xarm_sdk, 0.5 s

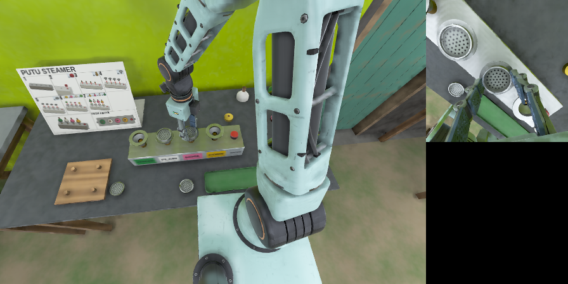R 370 192 967, -1 0 -100, 88 -47 0, 56. Base. Head -4 60. Camera -14 130 1530, 50 -4 -87, -8 -100 0
arm.set_servo_cartesian([369.9, 192.3, 966.9, -179.7, 0.1, 61.9])
arm.set_gripper_position(345)
base.move(0.0, 0.0, 0.0)
head.move(-4.4, 60.2)

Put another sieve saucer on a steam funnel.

arm.set_servo_cartesian([370.0, 192.8, 969.3, -179.7, 0.1, 61.9])
arm.set_gripper_position(413)
base.move(0.1, 0.3, 0.0)
